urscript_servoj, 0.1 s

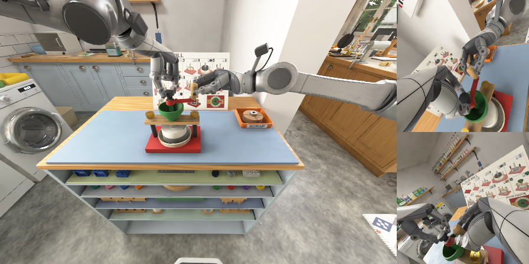R joints 83 68 -69 110 -64 17 -118, 555 16 221, -22 92 -32, 97 23 0, 17, tips 15 31 134, 26 63 135, 6 64 135, -12 46 60. L joints 139 72 -107 128 104 -48 48, 532 99 222, 0 1 -100, -82 57 0, 13, tips 15 -31 134, 16 -73 135, 7 -47 69, -11 -45 61. Torso joints 553. Camera 140 1 382, 77 1 -63, 2 -100 0
servoj([1.4507, 1.1826, -1.2039, 1.9225, -1.1161, 0.2948, -2.0589]) # right
rq_move(214) # right
set_thumb([0.015, 0.031, 0.134]) # right
set_index([0.026, 0.063, 0.135]) # right
set_middle([0.006, 0.064, 0.135]) # right
set_ring([-0.012, 0.046, 0.060]) # right
servoj([2.4214, 1.2504, -1.8667, 2.2307, 1.8180, -0.8371, 0.8312]) # left
rq_move(223) # left
set_thumb([0.015, -0.031, 0.134]) # left
set_index([0.016, -0.073, 0.135]) # left
set_middle([0.007, -0.047, 0.069]) # left
set_ring([-0.011, -0.045, 0.061]) # left
set_torso([0.553])

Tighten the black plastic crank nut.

servoj([1.4495, 1.1816, -1.2030, 1.9220, -1.1152, 0.2941, -2.0600]) # right
rq_move(251) # right
set_thumb([0.015, 0.056, 0.126]) # right
set_index([0.023, 0.048, 0.130]) # right
set_middle([0.006, 0.055, 0.131]) # right
set_ring([-0.011, 0.046, 0.060]) # right
servoj([2.2530, 1.2768, -1.6777, 2.1076, 2.1336, -0.8493, 0.1996]) # left
rq_move(255) # left
set_thumb([0.016, -0.042, 0.132]) # left
set_index([0.018, -0.062, 0.132]) # left
set_middle([0.007, -0.048, 0.068]) # left
set_ring([-0.011, -0.046, 0.060]) # left
